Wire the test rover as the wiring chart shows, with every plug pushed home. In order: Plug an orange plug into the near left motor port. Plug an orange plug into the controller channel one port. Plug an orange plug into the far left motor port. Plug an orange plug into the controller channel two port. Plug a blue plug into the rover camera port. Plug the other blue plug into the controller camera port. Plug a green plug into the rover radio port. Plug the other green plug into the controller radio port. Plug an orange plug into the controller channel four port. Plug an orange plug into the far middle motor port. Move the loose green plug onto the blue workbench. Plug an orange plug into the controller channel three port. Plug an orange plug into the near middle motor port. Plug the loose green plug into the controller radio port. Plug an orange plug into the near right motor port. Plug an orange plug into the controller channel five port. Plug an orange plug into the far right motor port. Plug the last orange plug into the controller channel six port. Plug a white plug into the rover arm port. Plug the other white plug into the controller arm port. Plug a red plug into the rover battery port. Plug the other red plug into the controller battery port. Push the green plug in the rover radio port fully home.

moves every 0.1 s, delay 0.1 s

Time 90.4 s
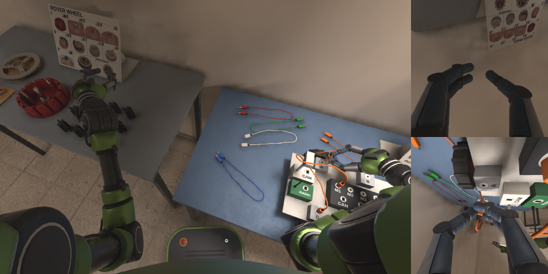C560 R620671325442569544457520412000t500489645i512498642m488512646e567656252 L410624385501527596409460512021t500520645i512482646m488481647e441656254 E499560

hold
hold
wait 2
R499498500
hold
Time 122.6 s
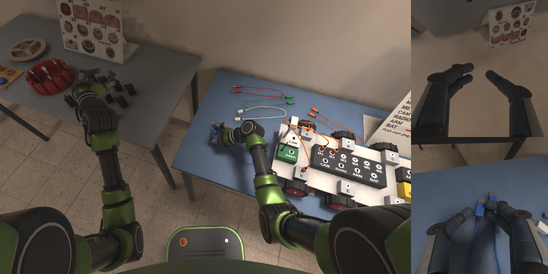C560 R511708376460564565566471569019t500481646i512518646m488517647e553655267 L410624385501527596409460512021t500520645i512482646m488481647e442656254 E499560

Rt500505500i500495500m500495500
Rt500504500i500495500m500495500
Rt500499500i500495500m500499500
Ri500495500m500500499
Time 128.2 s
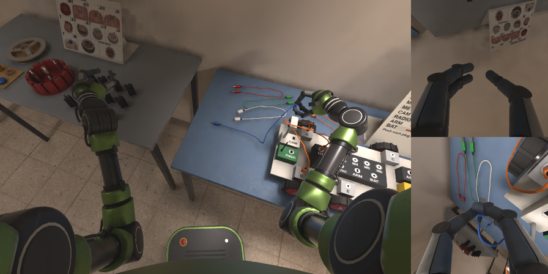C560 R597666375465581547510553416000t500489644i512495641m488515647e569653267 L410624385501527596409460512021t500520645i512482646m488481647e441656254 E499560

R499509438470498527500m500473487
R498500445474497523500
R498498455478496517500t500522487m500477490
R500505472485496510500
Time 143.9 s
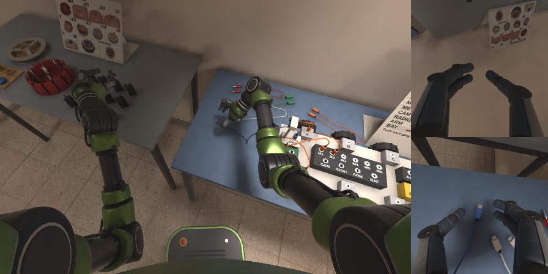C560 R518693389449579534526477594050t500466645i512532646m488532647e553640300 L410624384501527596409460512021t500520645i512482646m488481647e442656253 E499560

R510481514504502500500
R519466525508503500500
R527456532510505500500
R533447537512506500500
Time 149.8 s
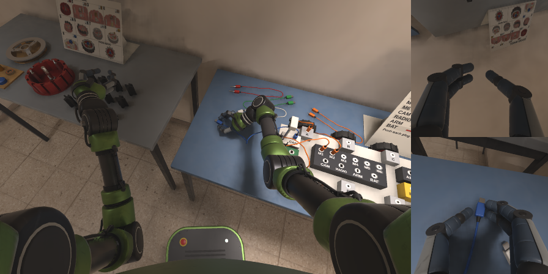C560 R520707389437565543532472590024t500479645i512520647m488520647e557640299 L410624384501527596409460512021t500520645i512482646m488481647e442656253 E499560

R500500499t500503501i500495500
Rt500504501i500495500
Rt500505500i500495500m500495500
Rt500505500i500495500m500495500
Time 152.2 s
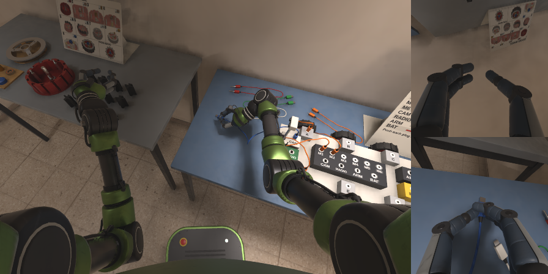C560 R520698389437565543532472590000t500491643i512496642m488516647e557642296 L410624384501527596409460512021t500520645i512482646m488481647e442656253 E499560

R500499499
R500497499501500500500
R500487498506500500500t500517492m500472486
R500474498511500500500
R500460497517500500500
R501448497521500499500
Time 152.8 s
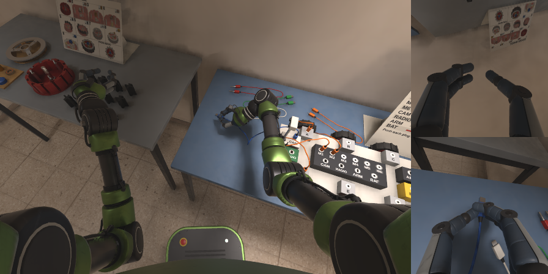C560 R520693389437562547532466588000t500490643i512496642m488515647e556645291 L410624384501527596409460512021t500520645i512482646m488481647e442656253 E499560

R503436496524501499500
R506426494526502499500
R510420491525503499500
R514419487523506500500
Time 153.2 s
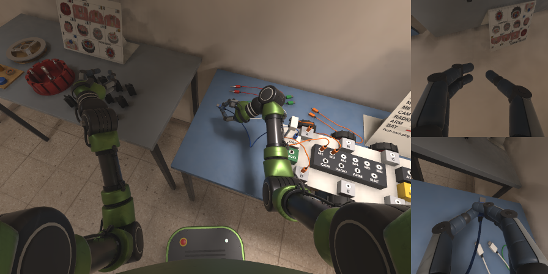C560 R521676389438551560532446578000t500490643i512496642m488515647e556649283 L410624384501527596409460512021t500520645i512482646m488481647e442656254 E499560

R522420483519510501500
R530425479514516503500
R540434472507522506500
R548446466499528509500
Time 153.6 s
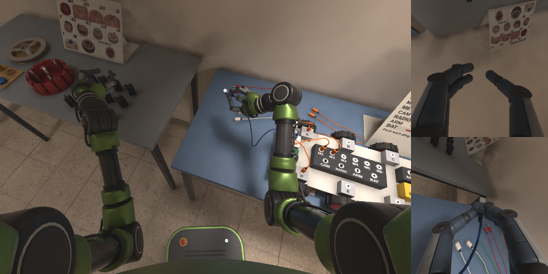C560 R528647384447534578541430559000t500490643i512496641m488515647e557653272 L410624385501527596409460512021t500520645i512482646m488481647e442656254 E499560

R552464464492531513500
R553479465487533515500t500517492m500471485
R550493469483533517500
R547499471481532518500
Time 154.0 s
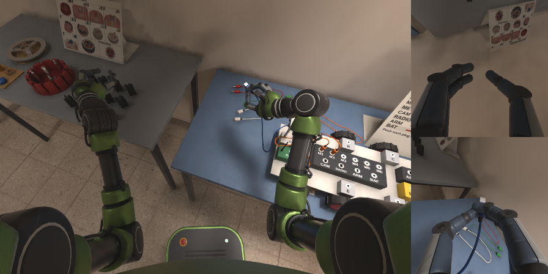C560 R545636373471536589567442546000t500490643i512496641m488515647e558655262 L410624385501527596409460512021t500520645i512482646m488481647e441656254 E499560

R544503473480531519500
R543505473480531520500
R542506474480531520500
R541506475480530521500
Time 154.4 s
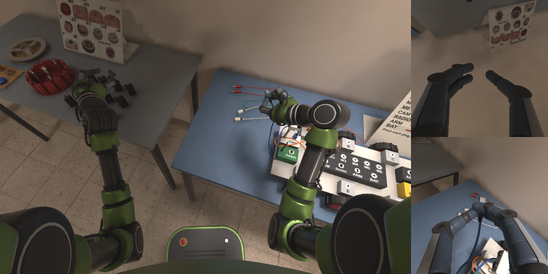C560 R560637365493552585590467528000t500490643i512496641m488515647e558656258 L410624385501527596409460512021t500520645i512482646m488481647e441656254 E499560

R540506476480529521500
R539507478480529522500
R538509479480529522500
R537510479480529523500
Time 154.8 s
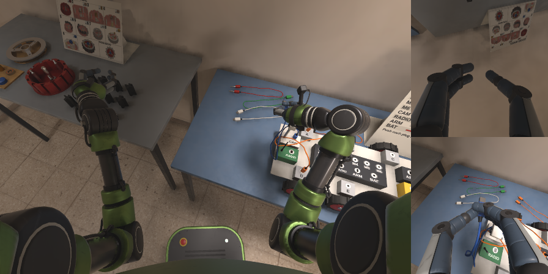C560 R573640357504569572600494501000t500490643i512496641m488515647e560656258 L410624385501527596409460512021t500520645i512482646m488481647e441656254 E499560

R537511479480528523500
R536512479480528523500
R537514478480528523500
R537515478480528524500t500517493m500471484
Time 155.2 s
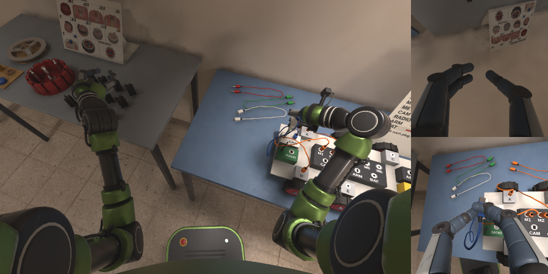C560 R584643351504583556595514473000t500490643i512496641m488515647e563656260 L410624385501527596409460512021t500520645i512482646m488481647e441656254 E499560

R539516477481528524500
R541518477481527525500
R541519477481527525500
R540520477481526526500
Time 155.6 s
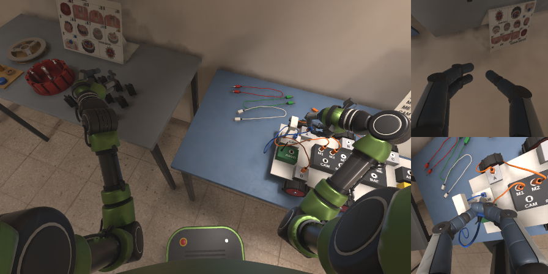C560 R598650343492594534573529438000t500489644i512495641m488514646e569654262 L410624385501527596409460512021t500520645i512482646m488481647e441656254 E499560

R538521477480525526500
R537523477481524527500
R537525478480523528500
R536528479481521528500
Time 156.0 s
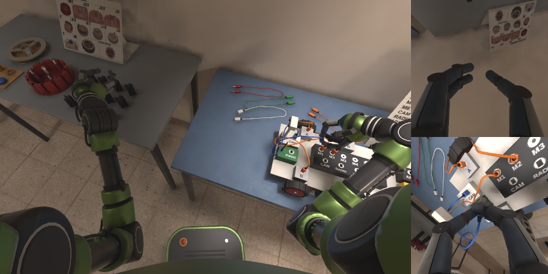C560 R610657335471594519542530415000t500489644i512495641m488514646e576653263 L410624385501527596409460512021t500520645i512482646m488481647e441656254 E499560

R533531482482518527500
R529533485484514525500
R521532489487510520500
R513528493490506515500
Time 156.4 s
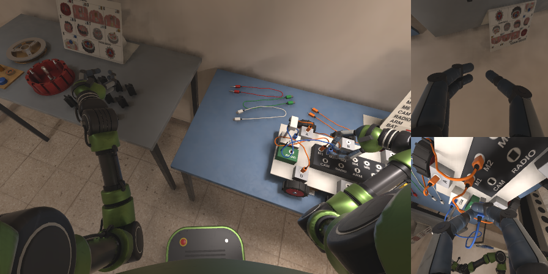C560 R620667330446583509516521404000t500489644i512495641m488514646e584650264 L410624385501527596409460512021t500520645i512482646m488481647e441656254 E499560

R506520496493503510500
R503513497496501506500
R501507498498500503500
R500504499
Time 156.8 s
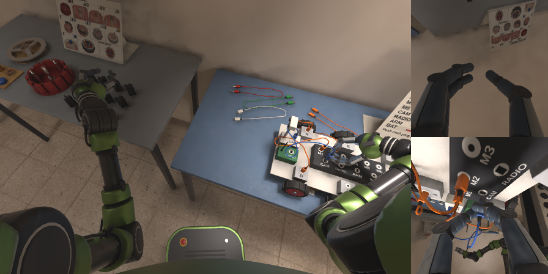C560 R622674328436577505510515402000t500489644i512495641m488514646e586649265 L410624385501527596409460512021t500520645i512482646m488481647e441656254 E499560

hold
hold
hold
hold
hold
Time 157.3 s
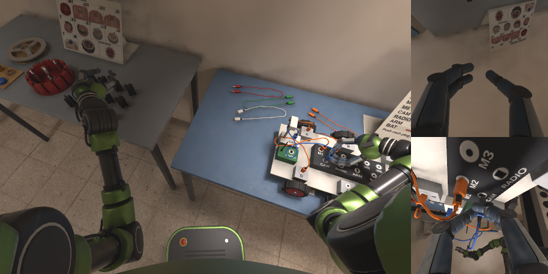C560 R622675328436576505510515402000t500489644i512495641m488514646e586649265 L410624385501527596409460512021t500520645i512482646m488481647e441656254 E499560

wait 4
R499499497503504500500
R500499496506507500500
R500499496508508500500
R501499497507506500500
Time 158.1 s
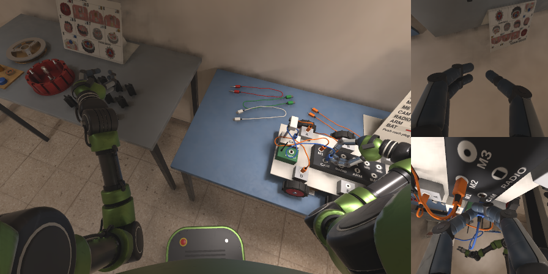C560 R622675328436576510506518402000t500489644i512495641m488514646e585650264 L410624385501527596409460512021t500520645i512482646m488481647e441656254 E499560

R500501498504504500500
R500504499502502500500
R499506500
R498508499i500492496m500471484
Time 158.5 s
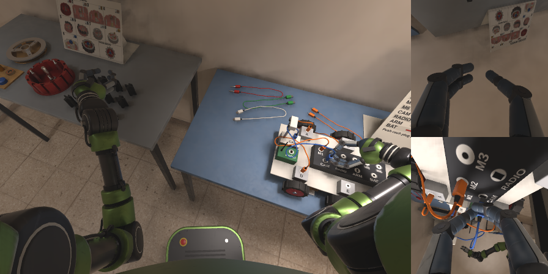C560 R623676328437575517502523403000t500489644i512495641m488514646e583651262 L410624385501527596409460512021t500520645i512482646m488481647e441656254 E499560

R498508499
R498508499t500523486m500477490
R499508499
R499508499
